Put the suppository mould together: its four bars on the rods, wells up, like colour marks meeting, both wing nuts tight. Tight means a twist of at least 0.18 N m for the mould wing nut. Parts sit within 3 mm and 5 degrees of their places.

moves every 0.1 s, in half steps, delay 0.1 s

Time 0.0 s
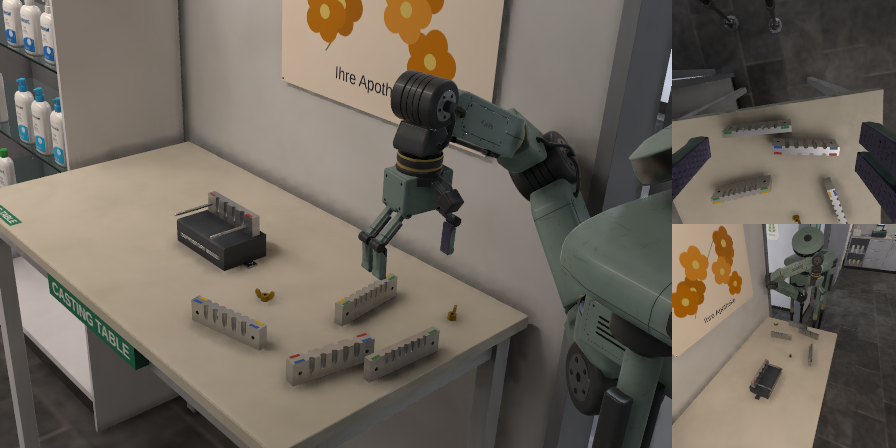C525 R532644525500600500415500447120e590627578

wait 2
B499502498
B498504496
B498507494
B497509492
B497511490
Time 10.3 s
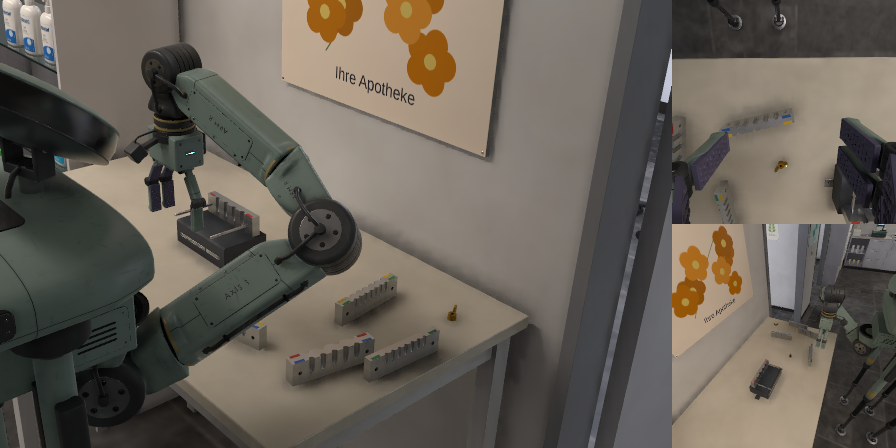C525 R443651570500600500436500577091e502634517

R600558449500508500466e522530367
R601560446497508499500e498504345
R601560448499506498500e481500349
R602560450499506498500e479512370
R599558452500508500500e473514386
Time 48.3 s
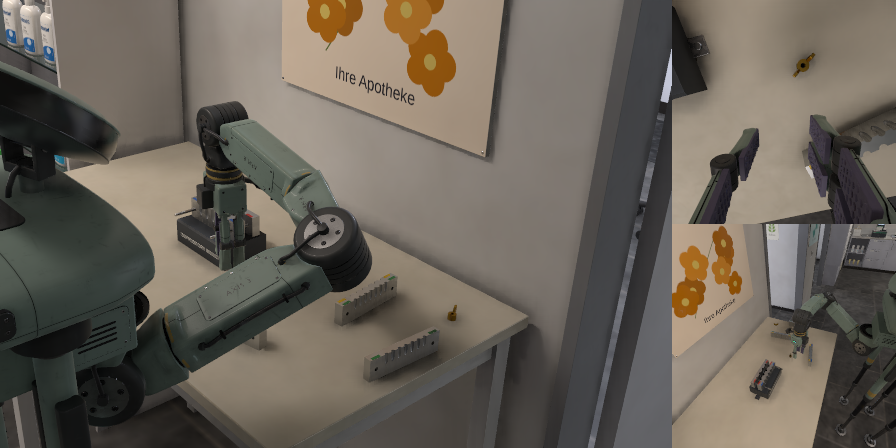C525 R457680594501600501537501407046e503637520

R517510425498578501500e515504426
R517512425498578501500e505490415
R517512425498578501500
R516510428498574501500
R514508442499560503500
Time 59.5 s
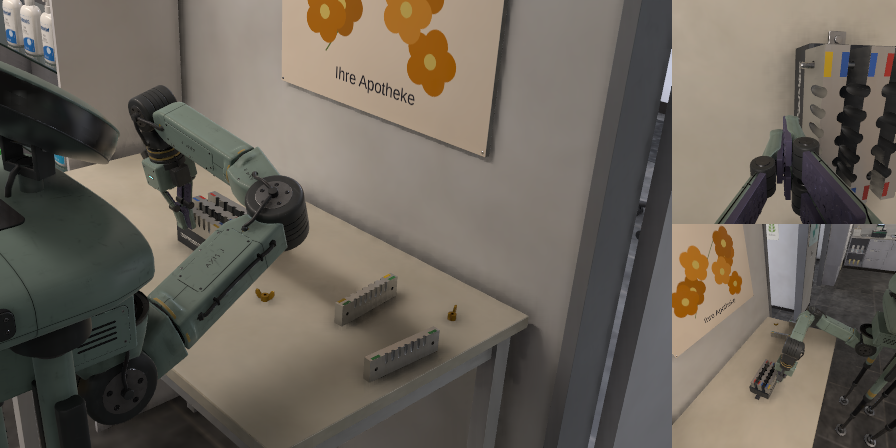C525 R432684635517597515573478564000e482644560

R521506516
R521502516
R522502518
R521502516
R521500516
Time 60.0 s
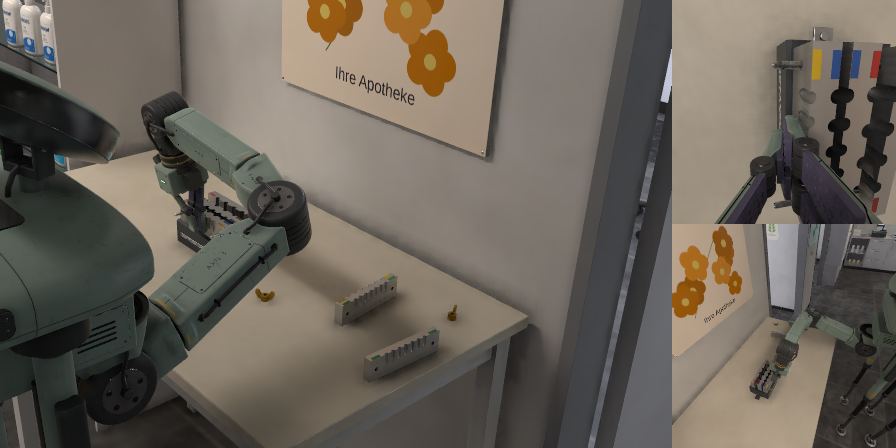C525 R437687639517597515573478564000e482646561

R520500517
R517500516
R510500511
hold
hold
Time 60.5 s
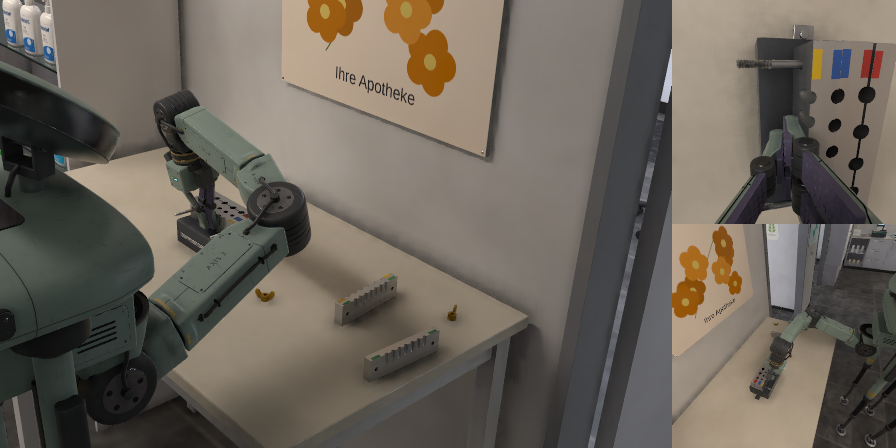C525 R442687642517598515573478564000e482646561

hold
R488482488
R478462477498500501536
R471432472493498508500
R479420470487496515540
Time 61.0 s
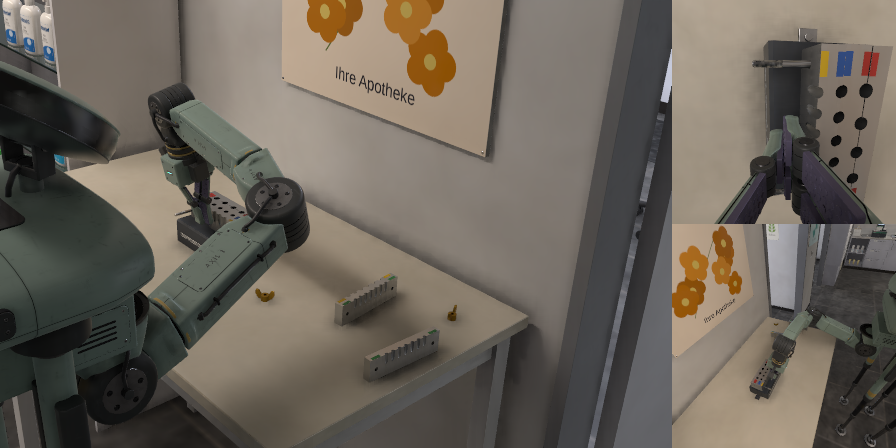C525 R439682640516598514573479565000e482644561

R511436463485480514540e507492488
R551466455487462509534e537510471
R589498445488446503500e564522449
R606514439492438502500e572510425
R615522435493434499500e572512411
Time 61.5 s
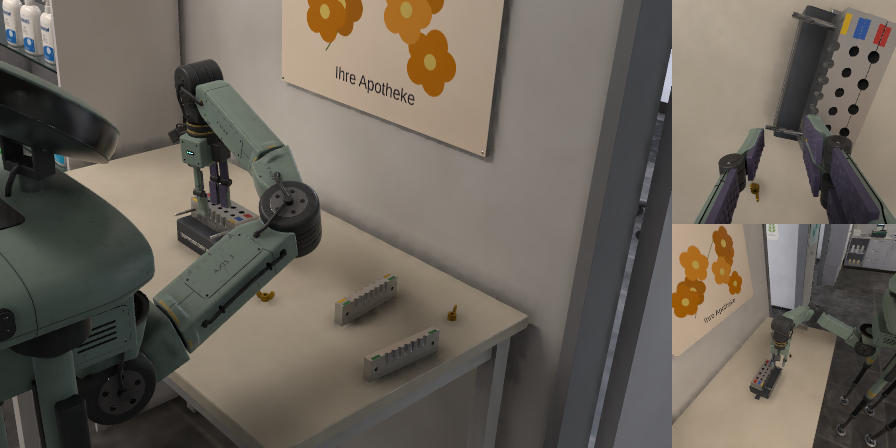C525 R446671630506600506557491582036e487643555

R617522434493432499500e562508409
R615522435493432499500e555510408
R614522433494432501500e547504406
R611522432494432501500e539506407
R612522429496432500500e532504406
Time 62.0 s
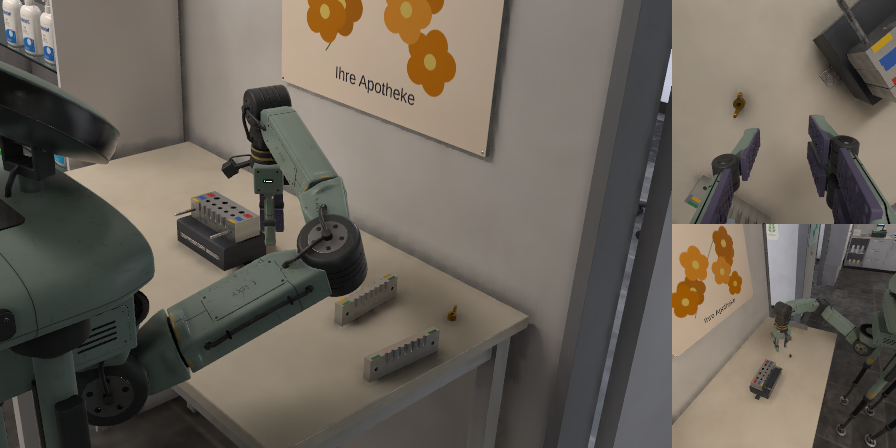C525 R479677611502600504494496600044e503645530

R611520430496432500500e524504413
R611516432496432500500e520512423
R609516440496436500500e512506434
R597518448496442500500e509508446
R572514460497456499500e507510465
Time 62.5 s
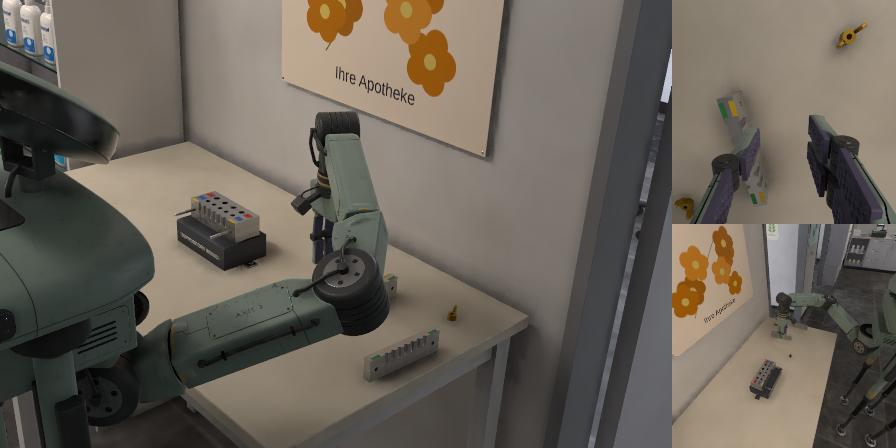C525 R507682594500600501440499580044e510648509

R549510472498470501500e506512475
R524506486500484500500e503506492
R509502496499494498500
hold
hold
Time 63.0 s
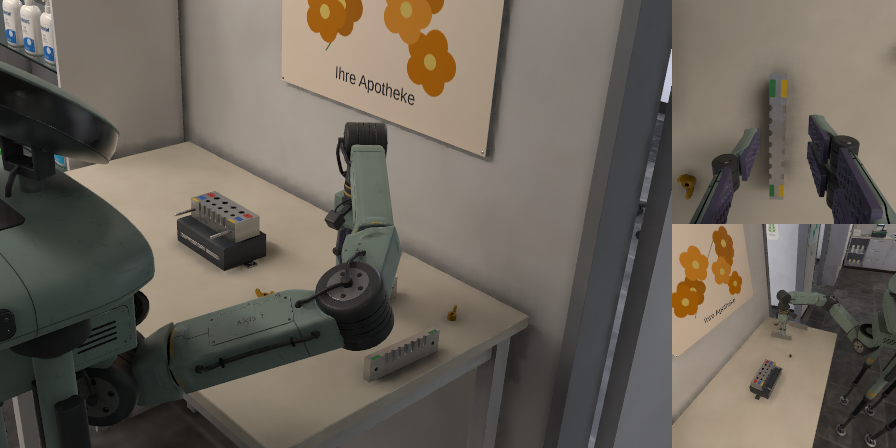C525 R516684589500600500425499566044e511650503

R518506509500502500500
R533516517500504500500
R530540516e503512512
R514560511500502500488e501504497
R504560505e501502488
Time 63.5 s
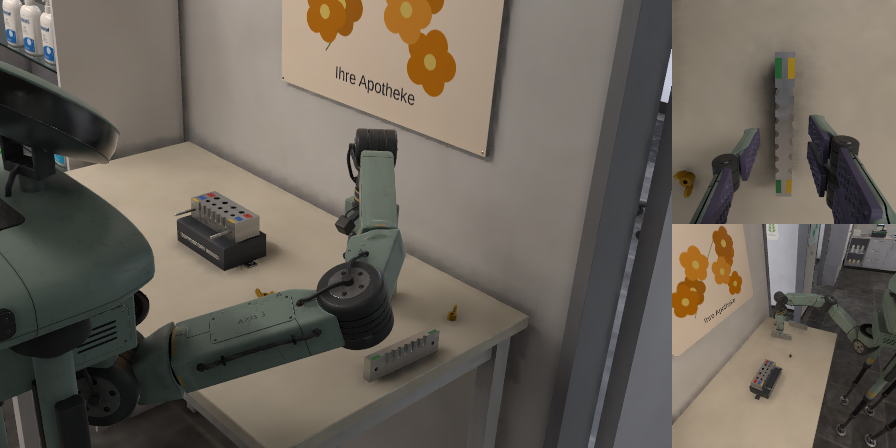C525 R521690592500600500427500568044e511651505

R501544502e503508492
R500522500
hold
R500500500
R500500500500500500494
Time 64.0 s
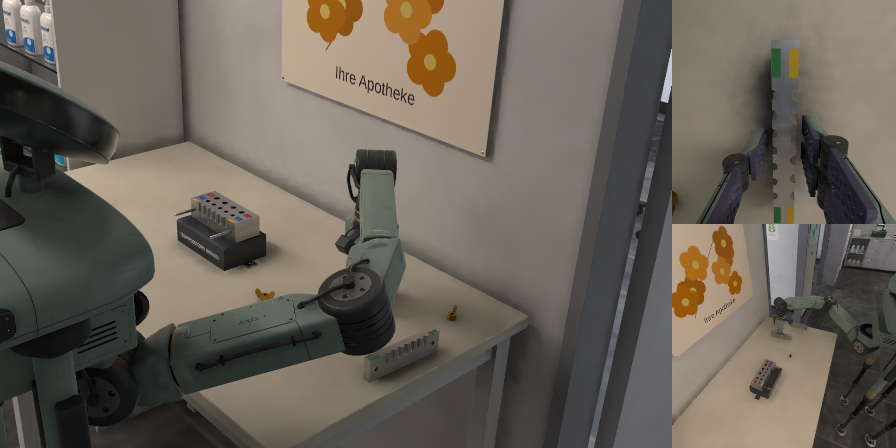C525 R522697592500600500427500568032e511653504

hold
hold
hold
R500500500500500500474
hold
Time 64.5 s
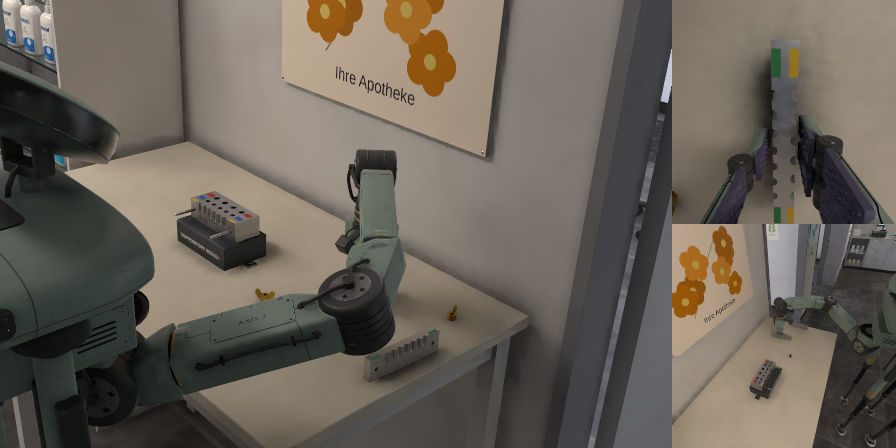C525 R522697592500600500427500568025e512653504

hold
hold
hold
hold
R500496500
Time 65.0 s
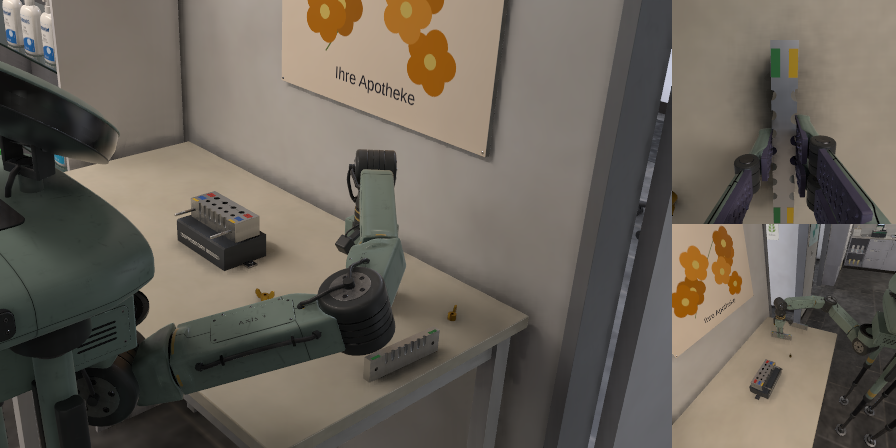C525 R522697592500600500427500568018e512653504

R500482500
R501464502
R499446503
R498436501
R498444501
